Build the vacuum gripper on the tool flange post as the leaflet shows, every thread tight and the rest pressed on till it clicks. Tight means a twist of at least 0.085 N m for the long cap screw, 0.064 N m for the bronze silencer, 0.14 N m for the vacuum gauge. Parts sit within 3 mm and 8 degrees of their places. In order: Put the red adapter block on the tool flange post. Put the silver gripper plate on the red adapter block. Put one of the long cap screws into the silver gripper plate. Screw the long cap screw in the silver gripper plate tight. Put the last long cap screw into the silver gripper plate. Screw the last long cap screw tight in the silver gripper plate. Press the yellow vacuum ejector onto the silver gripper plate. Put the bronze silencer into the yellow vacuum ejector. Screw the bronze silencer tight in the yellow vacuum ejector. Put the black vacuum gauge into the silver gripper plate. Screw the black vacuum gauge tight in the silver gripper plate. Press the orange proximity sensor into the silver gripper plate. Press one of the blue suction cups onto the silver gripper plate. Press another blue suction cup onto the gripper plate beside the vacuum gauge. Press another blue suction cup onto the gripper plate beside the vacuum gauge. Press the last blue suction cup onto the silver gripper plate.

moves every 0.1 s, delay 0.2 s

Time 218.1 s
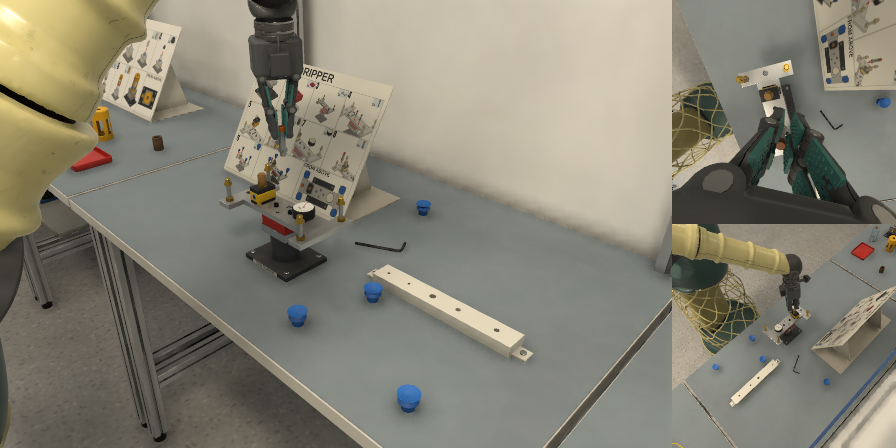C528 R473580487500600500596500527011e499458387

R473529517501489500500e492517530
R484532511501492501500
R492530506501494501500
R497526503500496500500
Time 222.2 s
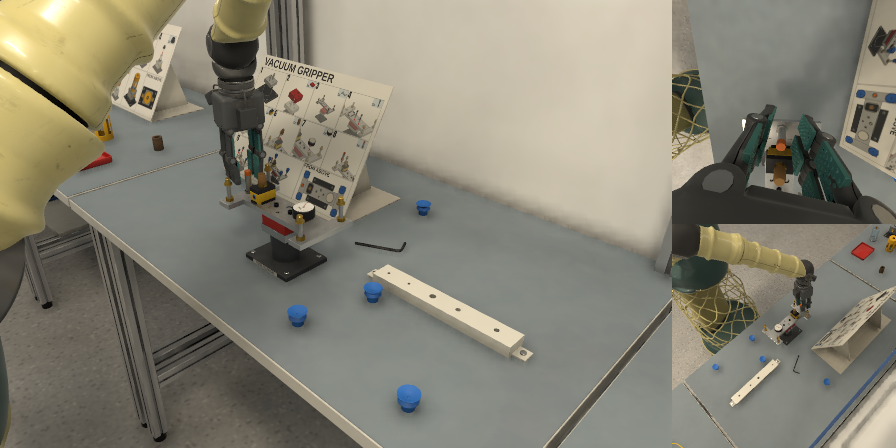C528 R457606498500600500587500550032e491472412

R502487500500501500500
R506480499500502500500
R517479499500504500500
R533485500500507500500
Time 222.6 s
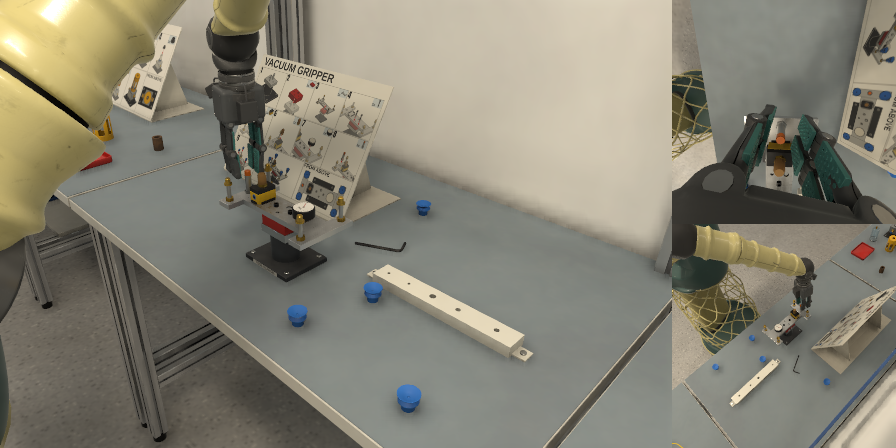C528 R457602498500600500587500549032e493471410

R548493501500511500500e520504484
R558500502500514500500
R562505503500517500500
R562507505500519500500
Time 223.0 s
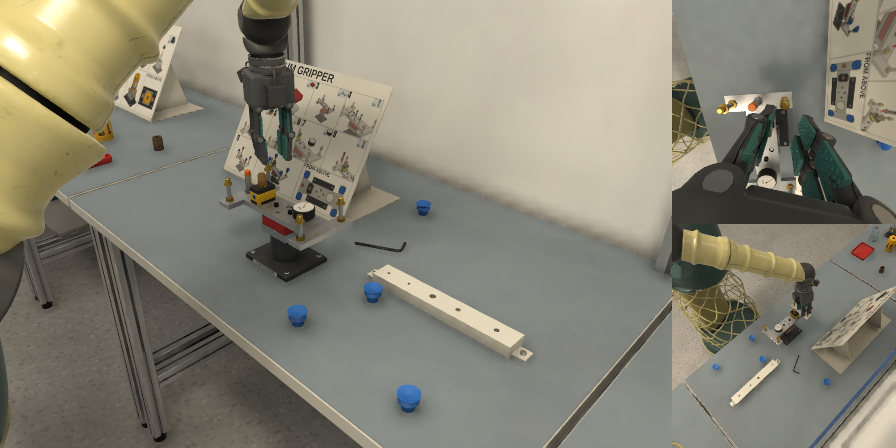C528 R474596498500600500593500537032e498470403

R561509506500520499500e517515497
R560512507500521499500
R559515508500521499500
R557516511500521499500
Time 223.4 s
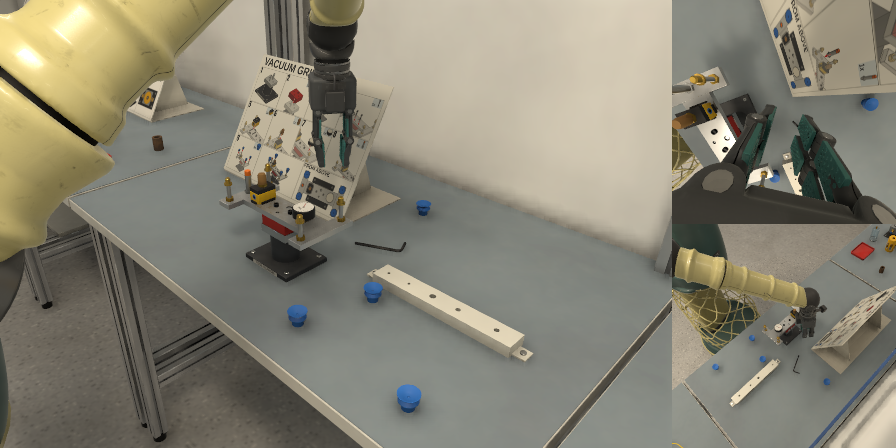C528 R502600501500600500600500508032e507475400

R554518513500521499500
R553521514500520499500
R549524517501517499500e510533516
R544525520501515499500e509537519
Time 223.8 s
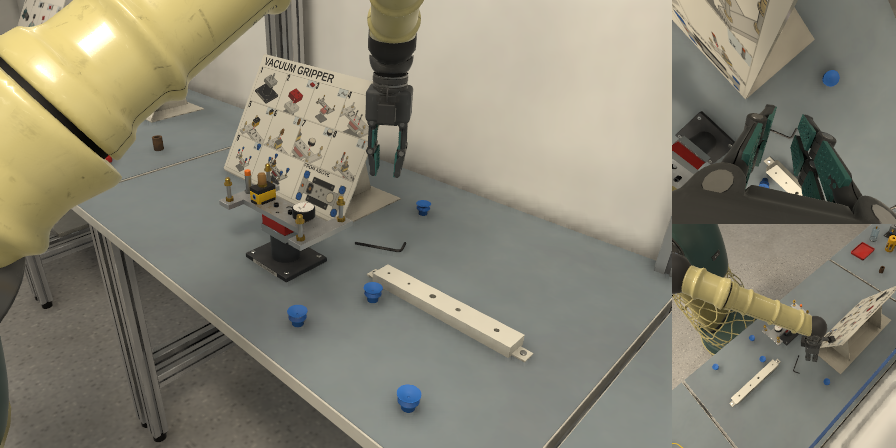C528 R527607505499600499597500476032e512485404

R534525523500513499500e502537523
R522523525500510499500
R511521524501507499500
R502517519501504499500
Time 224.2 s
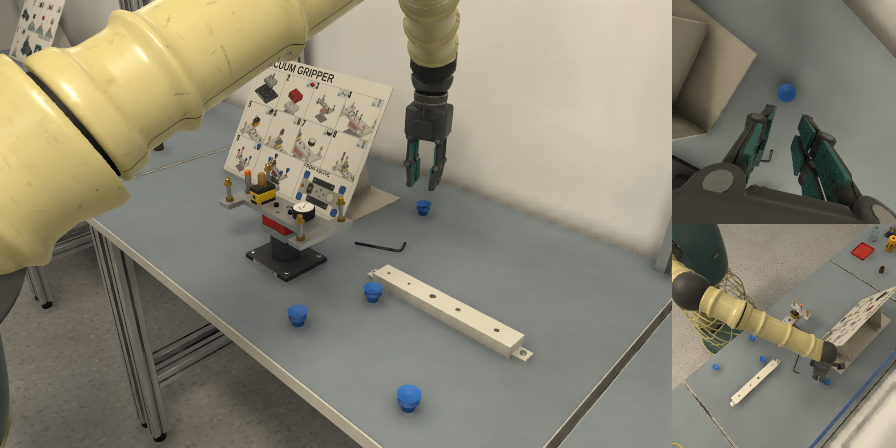C528 R545618514499600499589500455032e515501412

R498513513501502499500
R497510507
R497507503
hold
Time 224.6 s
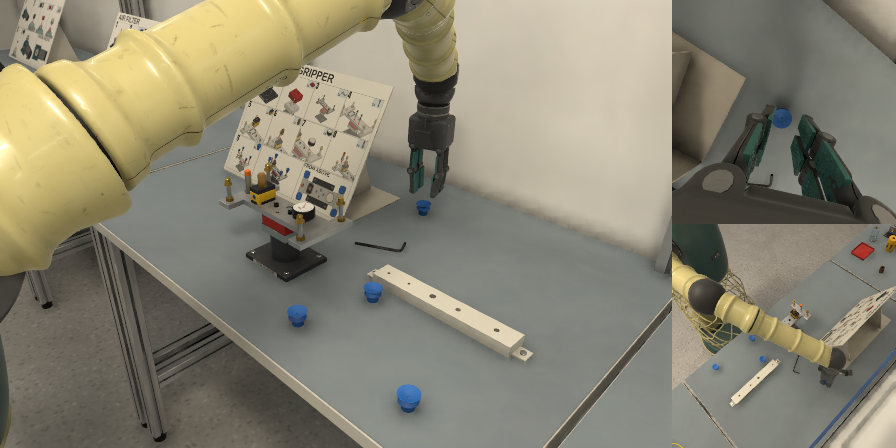C528 R547625521500600500586500450032e513512420

hold
hold
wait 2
R499503500500500500522
R499506500
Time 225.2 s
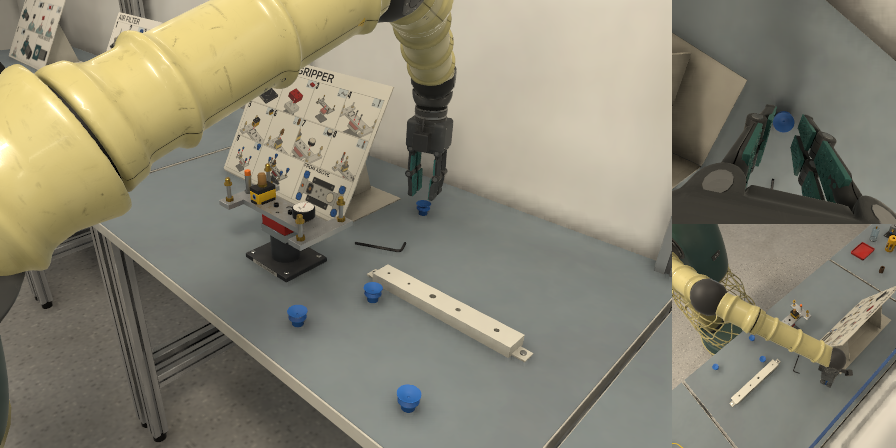C528 R547626522500600500587500450032e512513421

R499510500
R499513500
R499516500
R499516500
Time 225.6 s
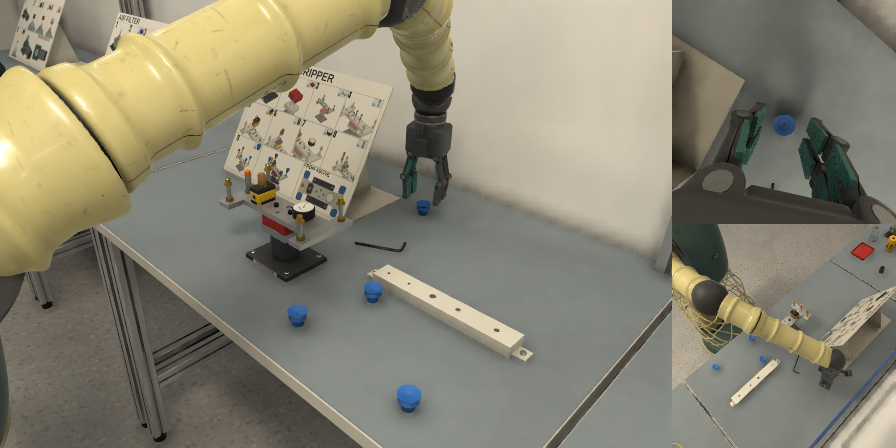C528 R546630522500600500587500450054e512514422

R499512499
R500506499
R500502500
hold
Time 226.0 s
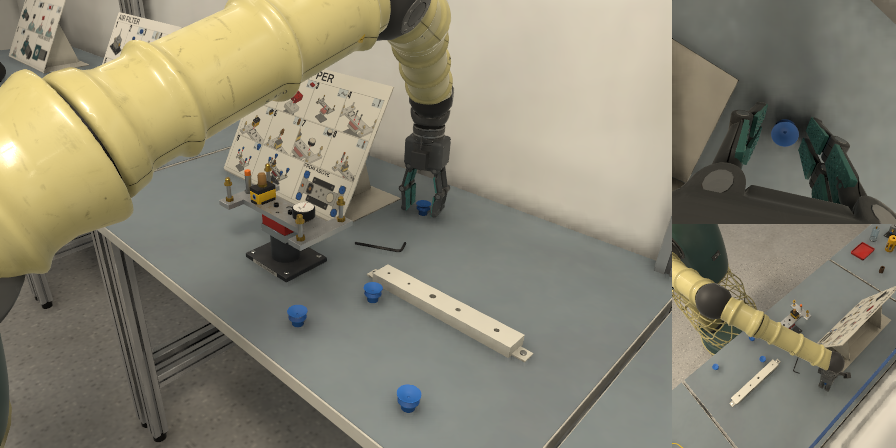C528 R546636522500600500587500450054e512518423

R499500500
hold
hold
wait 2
R500500500500500500460
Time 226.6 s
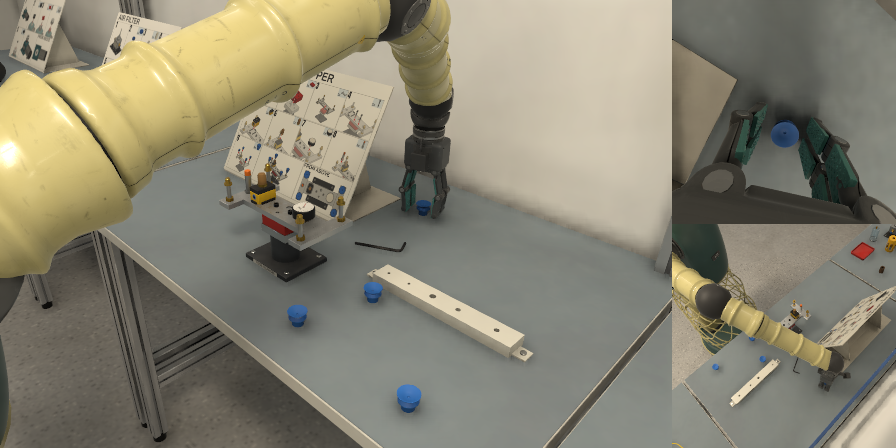C528 R546636522500600500587500450054e512518423

R500499500500500500460
R499499500500500500460
R499500500500500500464
hold
hold
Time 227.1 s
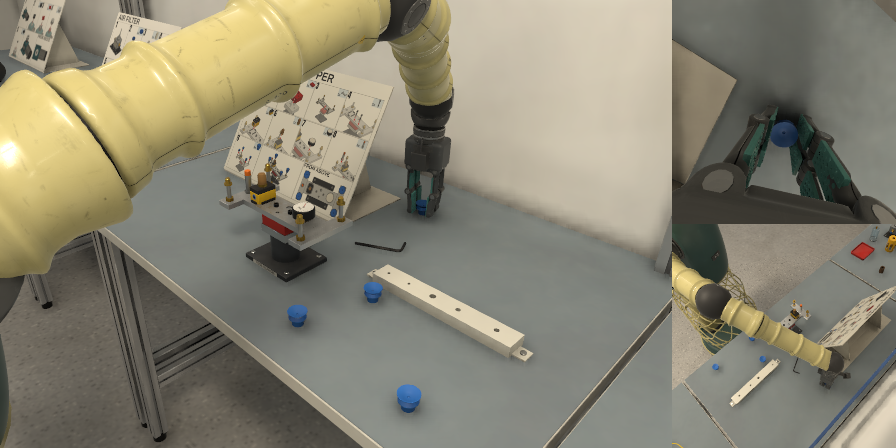C528 R546636522500600500587500450028e512518423

R500497500
R500493500
R500488496
R499481490e505483488
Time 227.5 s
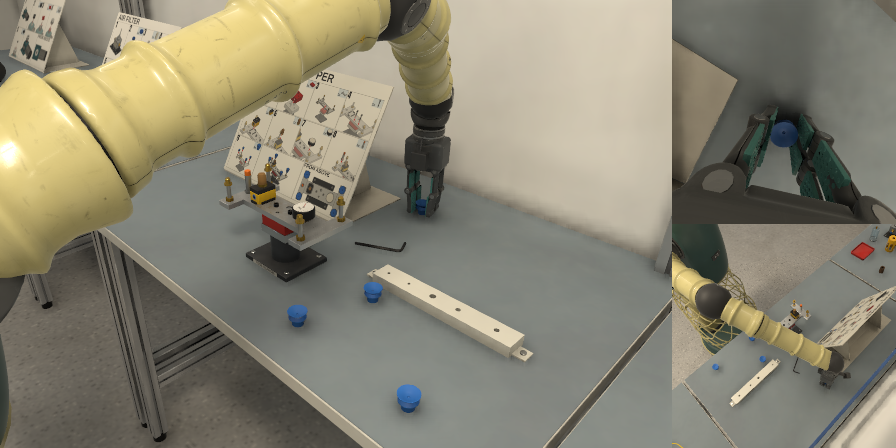C528 R546636522500600500587500450028e512518423

R497473484
R492467480
R484461479
R473458478
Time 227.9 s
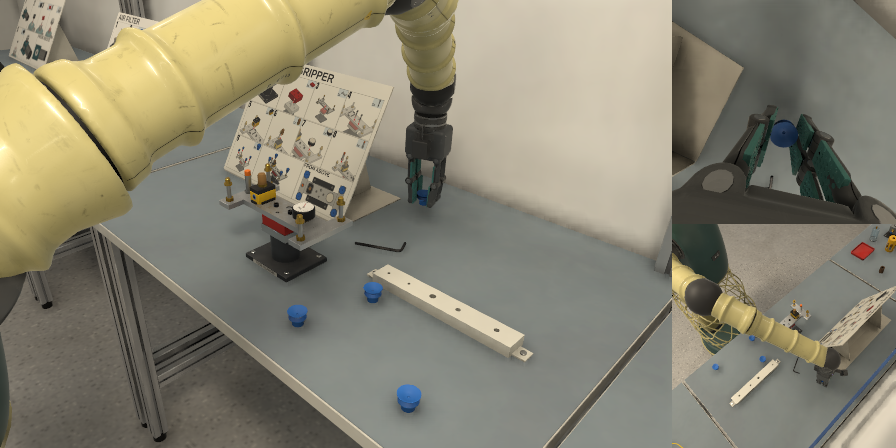C528 R546627516500600501587500450028e514510418

R463459479e490454479
R456462484e487458482
R453468489e483464488
R451474492e480469493
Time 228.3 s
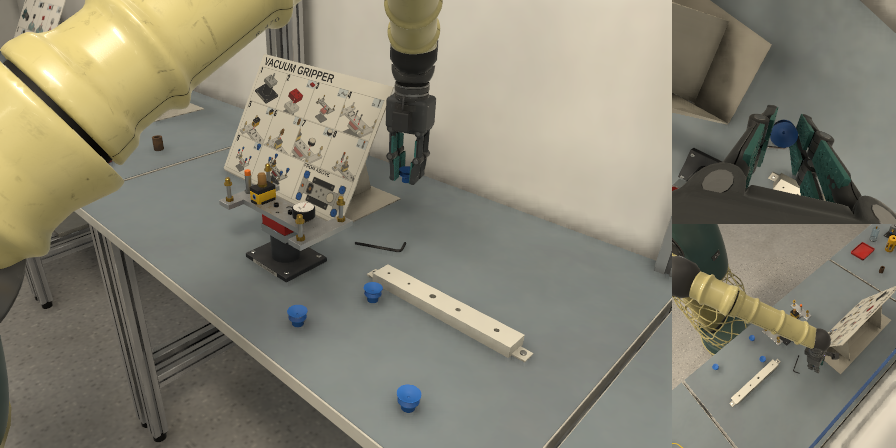C528 R532609507501600501587500450028e511490408

R448478494e477472496
R444480495e475473498
R441483496e474475501
R440486497e472477503
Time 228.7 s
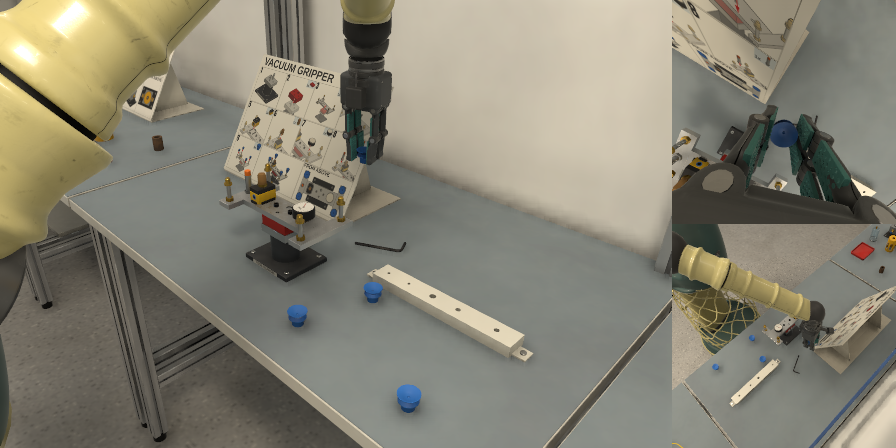C528 R511598504500600501587500450028e503475404

R441490499e472482506
R445493500e473486507
R452497501e476490508
R459501502e480494509
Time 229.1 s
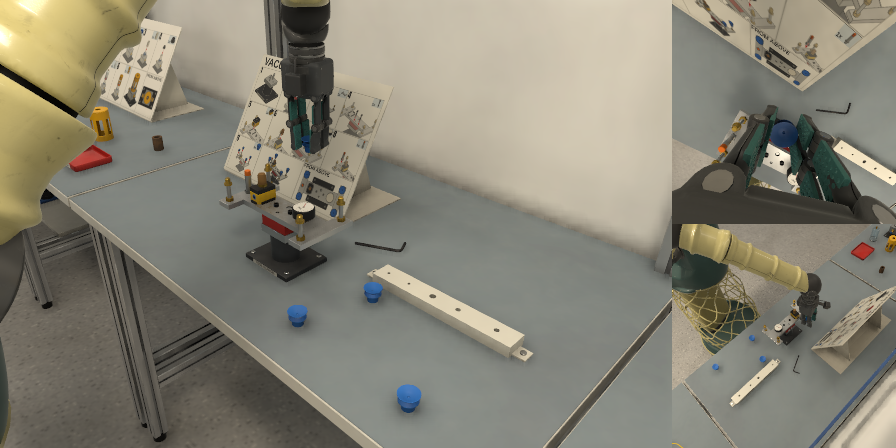C528 R485592503501600500587500450028e490464405

R469506501e485498510
R480512501e491502510
R490513501e497505508
R496510500e500505505
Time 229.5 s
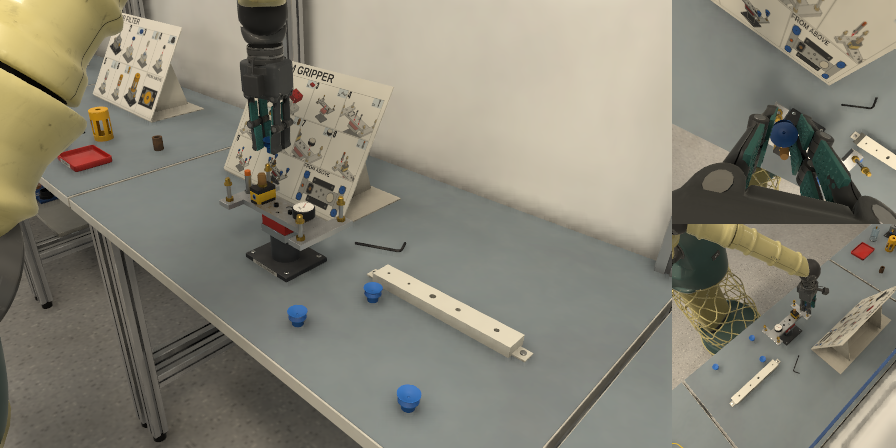C528 R469594503500600500587500450028e480461409

R499506500
hold
hold
hold
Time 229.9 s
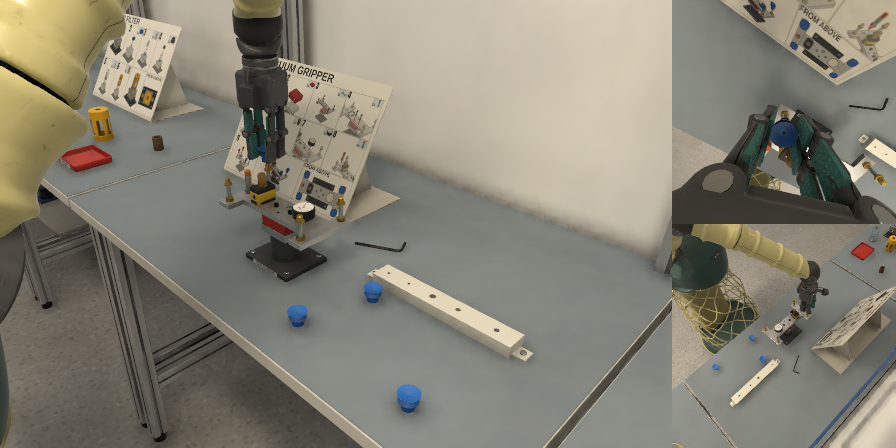C528 R467598503500600500587500450028e479463412

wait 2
R500501499
R501503499
R501505499
R500505500
R499504500
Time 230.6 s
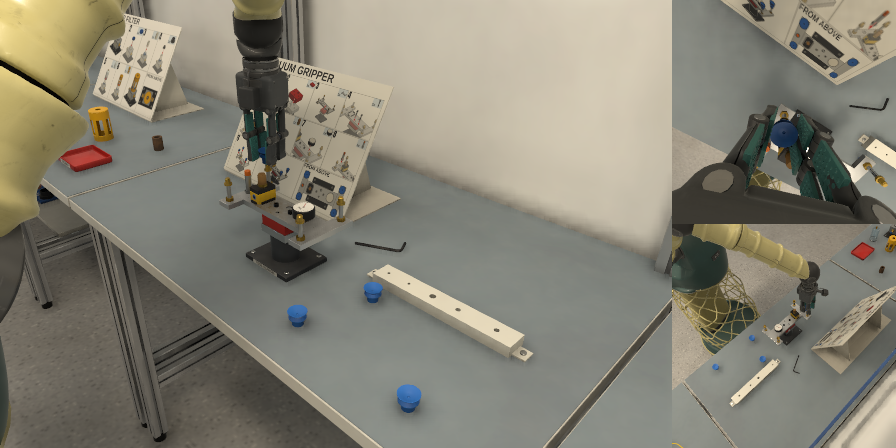C528 R467599503500600500587500450028e479463412

R499503500
R499502499
hold
hold
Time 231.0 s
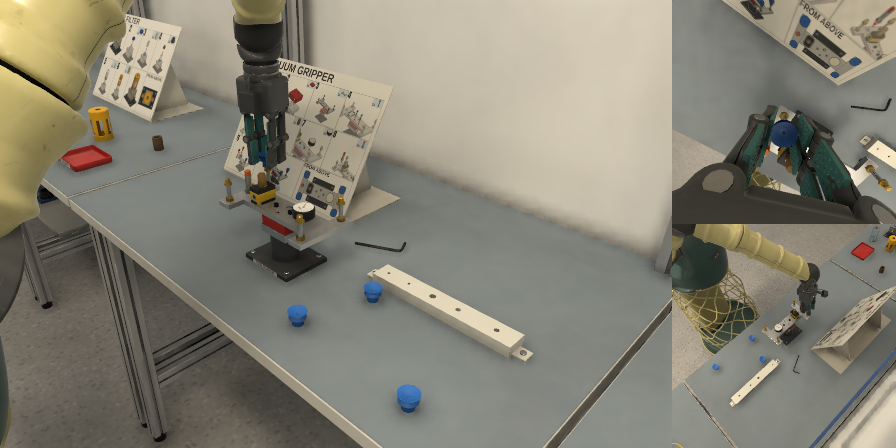C528 R467600503500600500587500450028e479464413

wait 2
R500502500
R500504500
R500505500
hold
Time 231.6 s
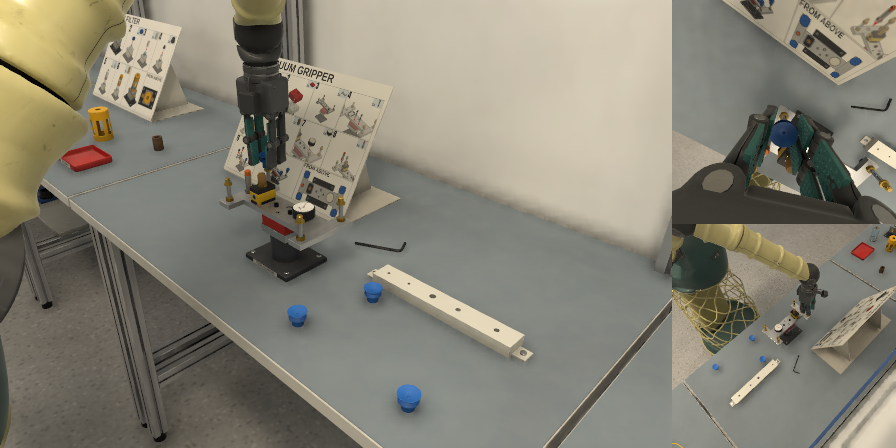C528 R467601503500600500587500450028e479464413

hold
R500501499
hold
hold
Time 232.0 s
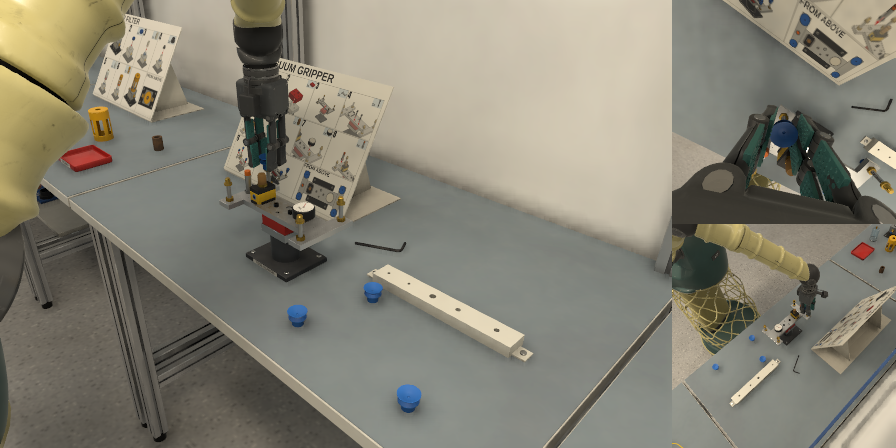C528 R467601503500600500587500450028e479464414

hold
hold
R499500499
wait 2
R499500499500500500526
hold
R500500500
hold
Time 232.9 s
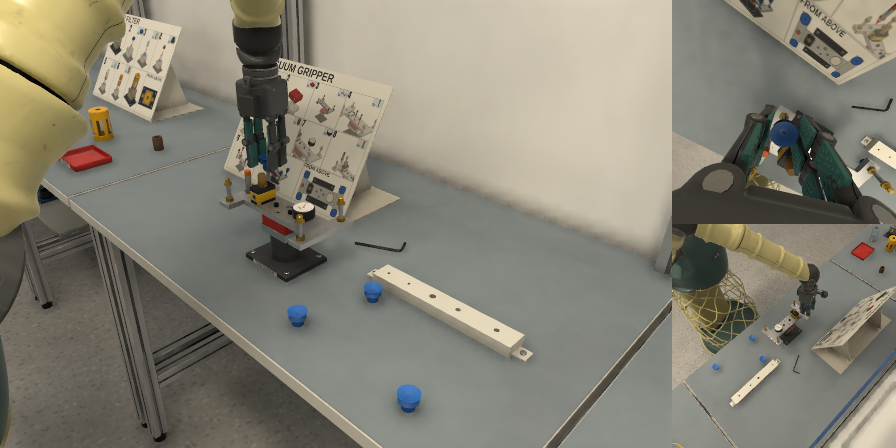C528 R467602503501600500587499450042e479464414

R500498500
R500493500
R500486499
R500479498500501500500
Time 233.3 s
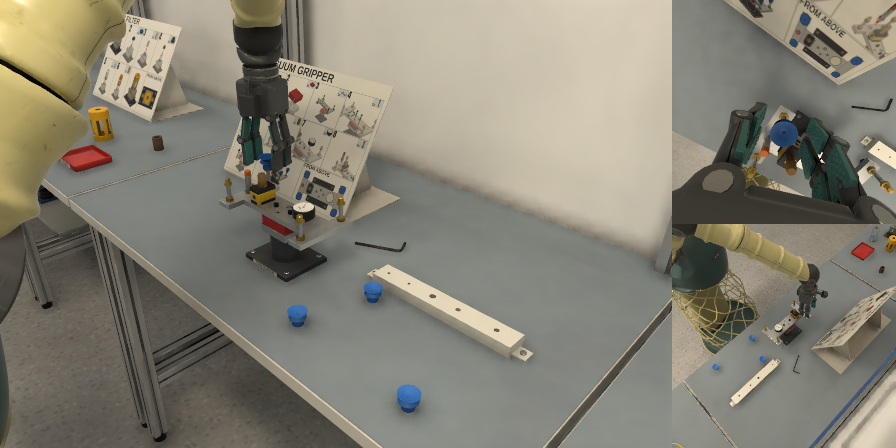C528 R467601503500600500587500450054e479464413

R505473491
R513470481500502500500e511483470
R523472470500503500500e517482462
R532478460500503500500
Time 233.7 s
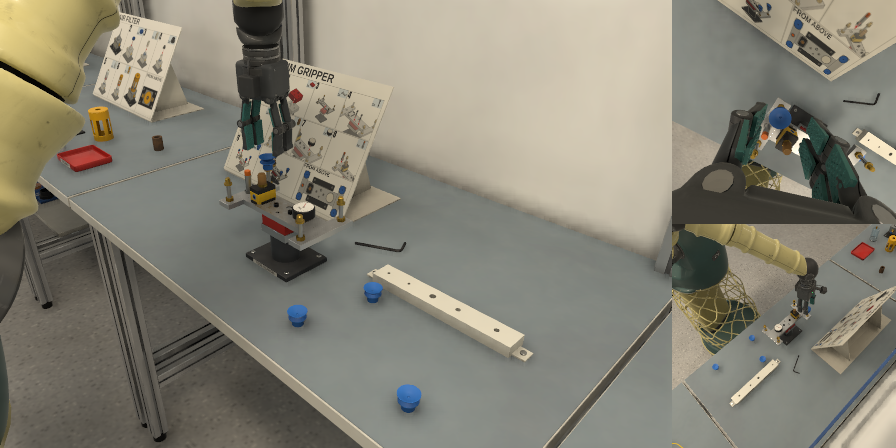C528 R469591500501600500586500449054e479459408

R537485456500504500500
R538493454499505500500
R538502454499505500500e521493463
R538509455499505500500e521497466
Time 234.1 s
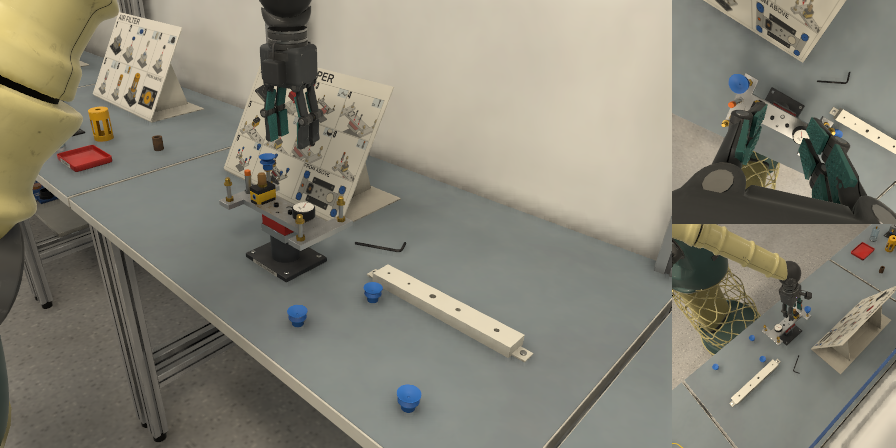C528 R483582482500600501583500444054e486451390

R538516456499505500500e518500471
R536522457499505500500e517503476
R533529461499506500500e516506485
R530538466499506499500e516510496
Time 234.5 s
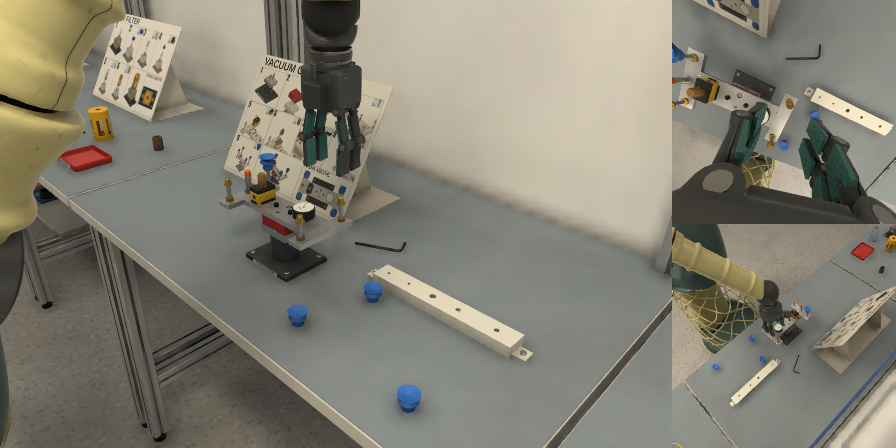C528 R500588462500600501578501438054e495449374

R524545473499505499500
R517547480500504499500
R510545486500503499500
R505538492
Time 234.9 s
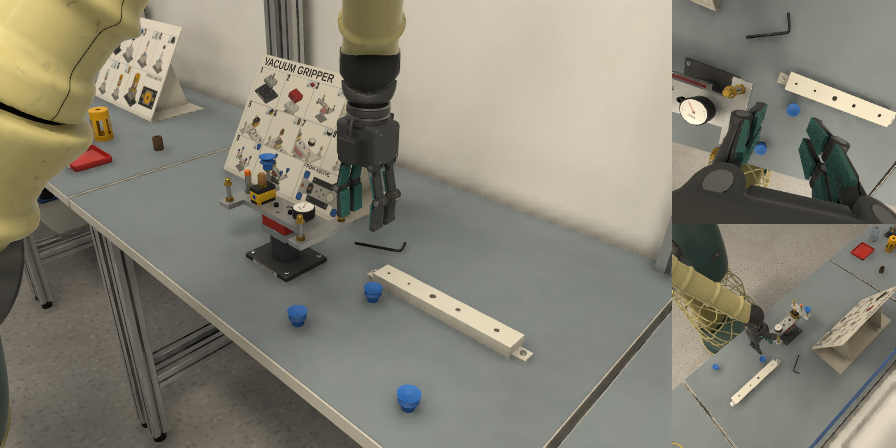C528 R512605448500600500573500431054e503454371

R503532496500501500500
R502526498500501500500e506514517
R500519499e503510513
R499512500e500506510
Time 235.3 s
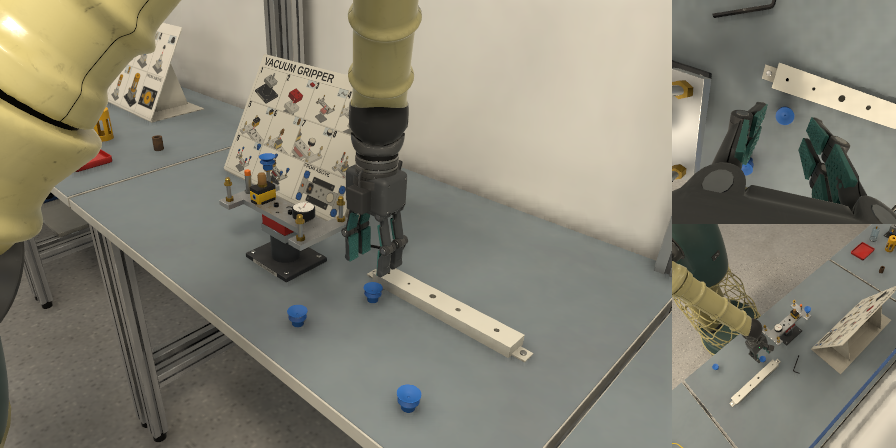C528 R515622445500600500571500430054e506461380

R498505500e499503505
R499501500e500501502
R500500499500501500500e500500501
R500500500
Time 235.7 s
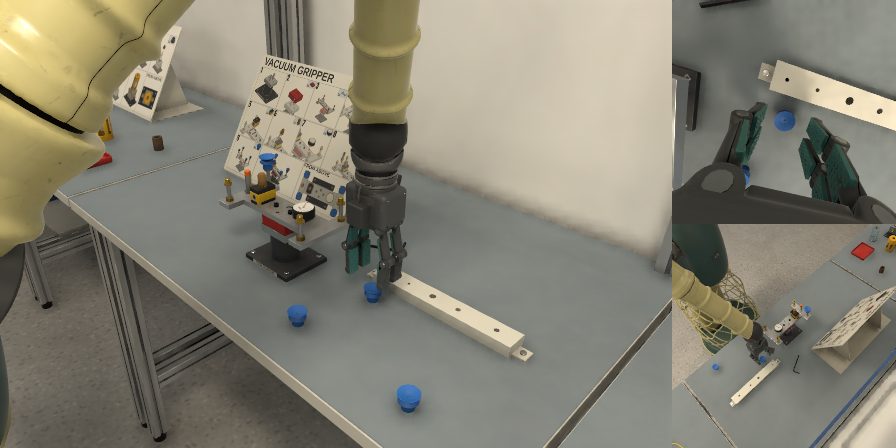C528 R515626445500600500571500429054e507465385

hold
R499500500
hold
hold
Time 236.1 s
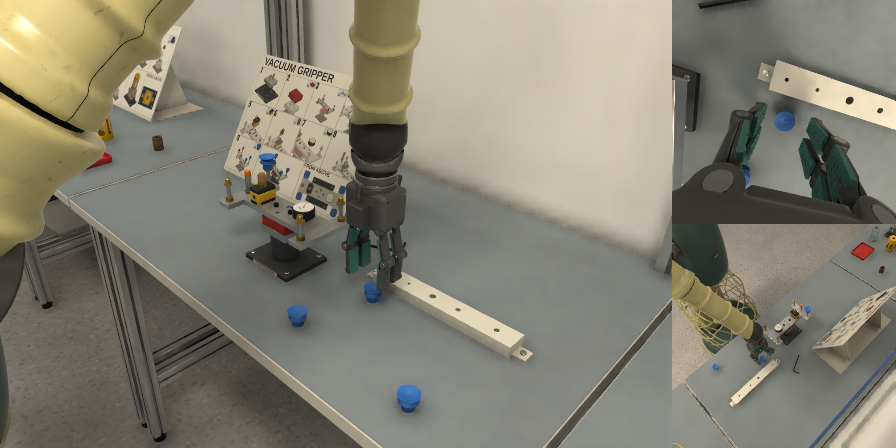C528 R515626445500600500570500429054e507465385

hold
R500503500
R500507499
R500513499500499500500
R500517500
R500517500
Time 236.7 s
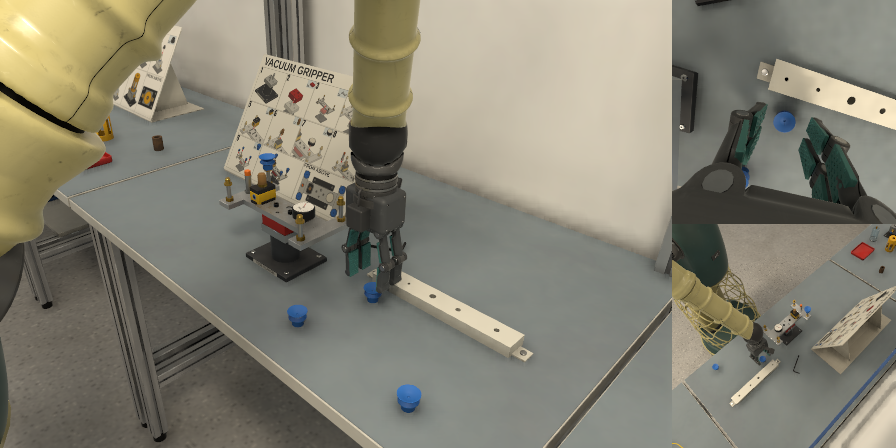C528 R515628445500600500570500429054e508466386

R500514500
R500508500
R499504500
hold
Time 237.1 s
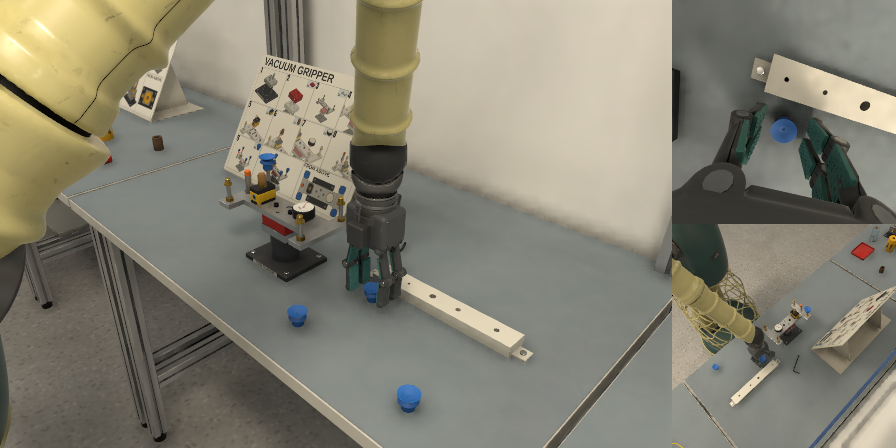C528 R515635445500600500571500429054e508470391

hold
hold
hold
hold
R500500500500500500460
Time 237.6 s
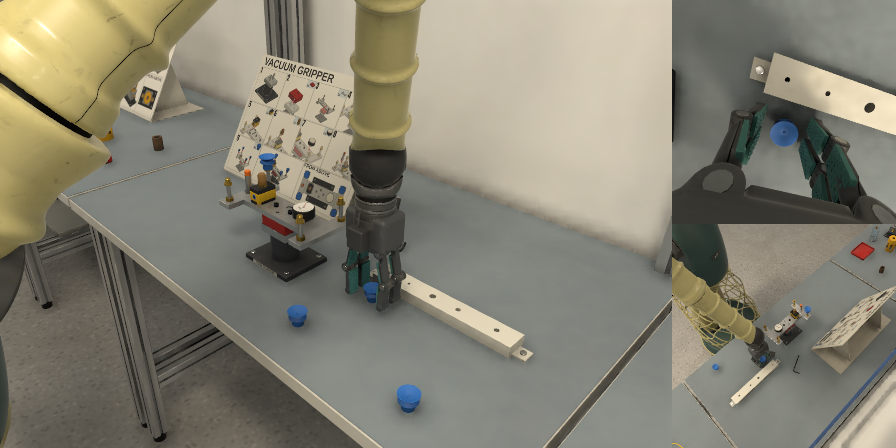C528 R515636445500600500571500429054e508471392

R500500500500500500460
R500500500500500500460
R500499500500500500471
hold
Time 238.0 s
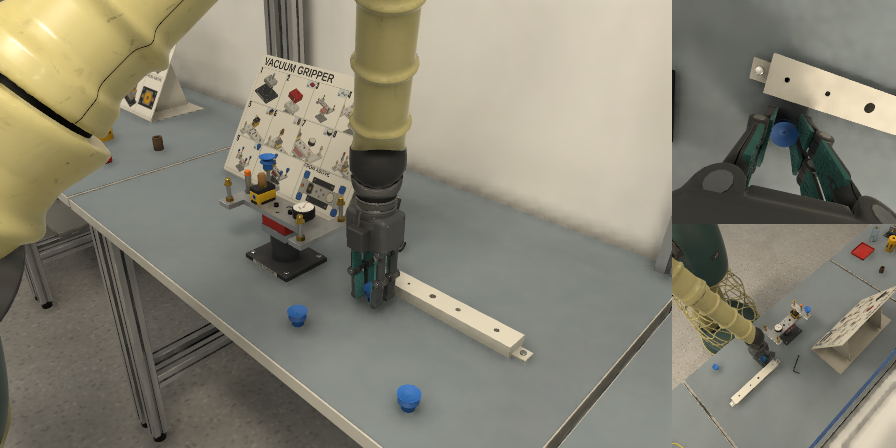C528 R515636445500600500571500429028e508471392

hold
R499498500
R499494500e500496495
R499486500e499492489
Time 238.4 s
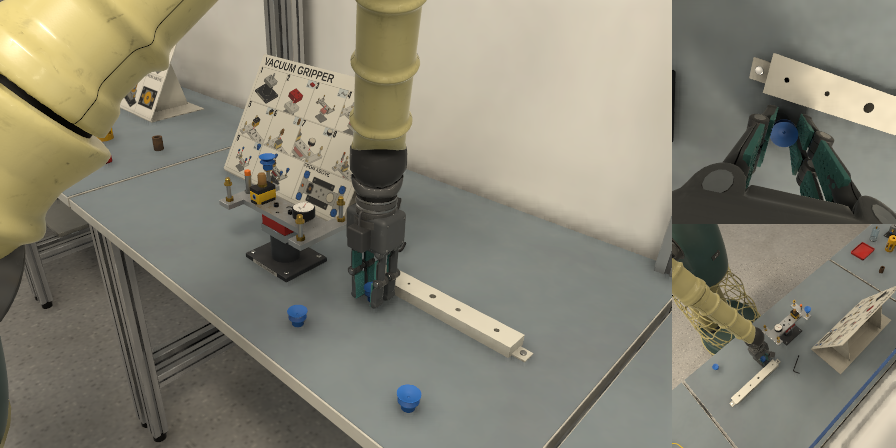C528 R515636445500600500571500429028e508471392

R500477501e498487483
R498467503e496482478
R495460507e494479475
R492454512e490478476
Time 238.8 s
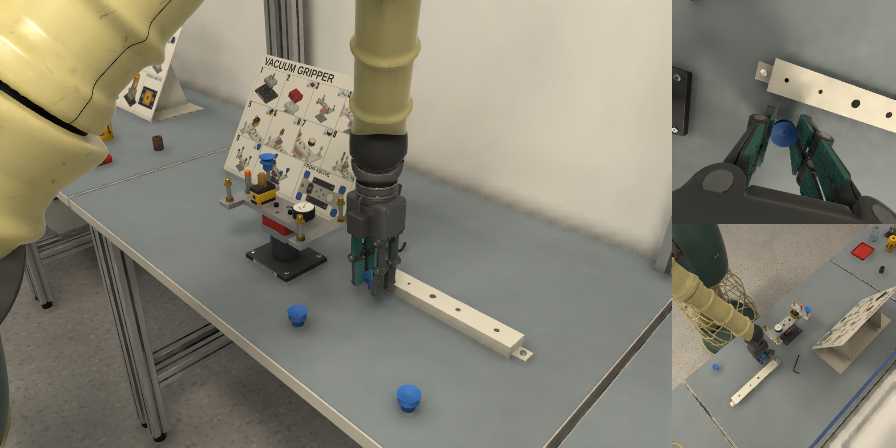C528 R515628445500600500571500429028e508467388

R488449519e487478479
R485449524e486480485
R483455528e486484493
R483464530500501500500e487490501
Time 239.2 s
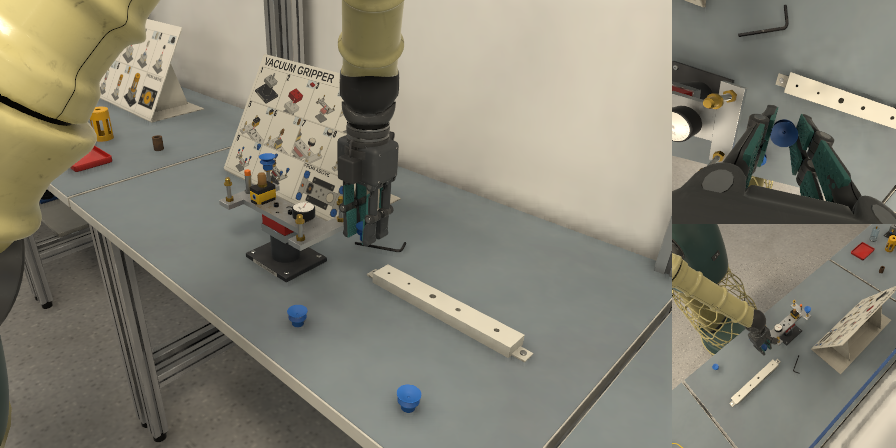C528 R511607452500600500571500430028e503457377

R483475529e488495507
R487489524
R492506515
R496513507
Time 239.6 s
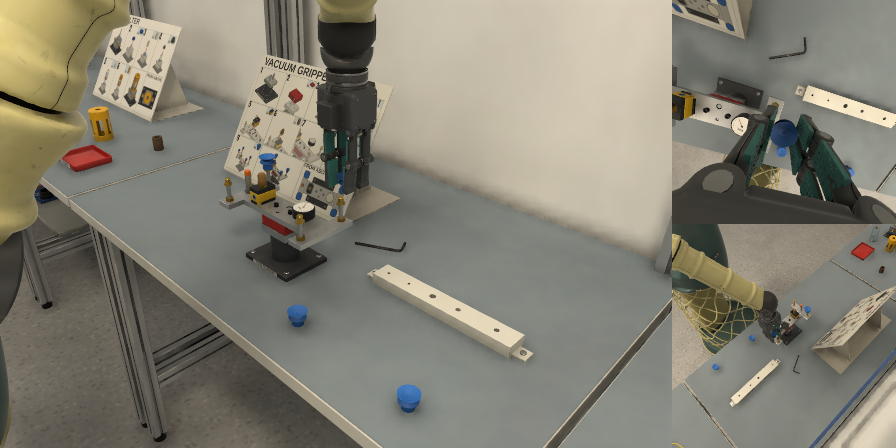C528 R503593464500600500570500429028e497452377

R499512502
R500506500
hold
hold
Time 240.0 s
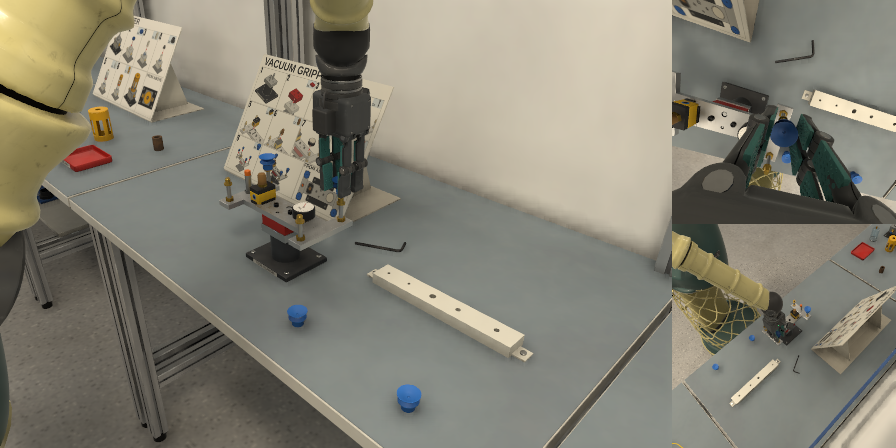C528 R502598467500600500570500429028e496454383

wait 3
R499501500
R499502501
R499504501
R499504501
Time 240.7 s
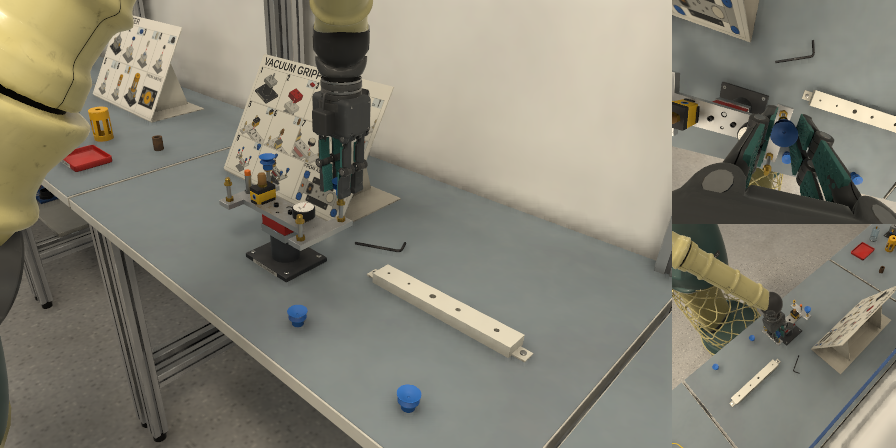C528 R502598467500600500570500429028e496454383

R499504500
R499503500
R499502500
R499501500
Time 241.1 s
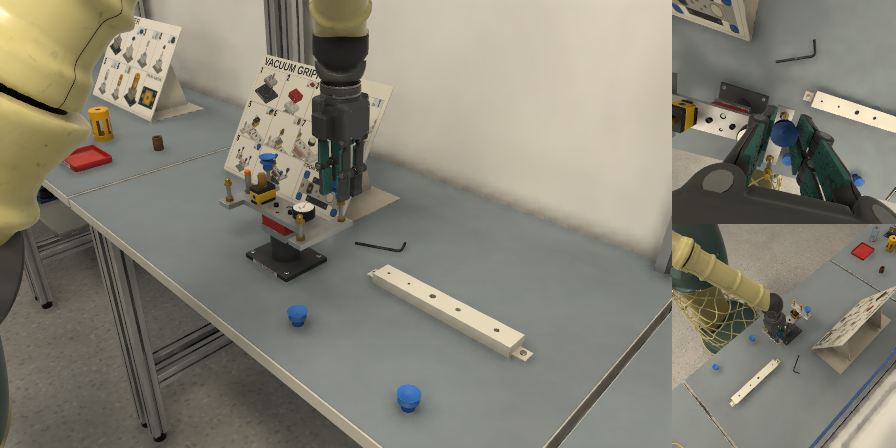C528 R502600467500600500570500429028e496455384

hold
hold
R500500500
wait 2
R499502500
R499504500
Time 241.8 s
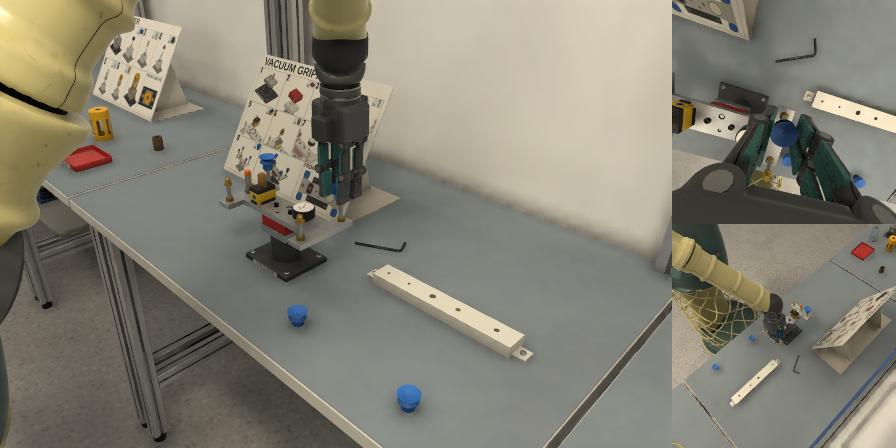C528 R502600467500600500570500429028e496455385

R499504500
R499503500
R499502500
R499501500
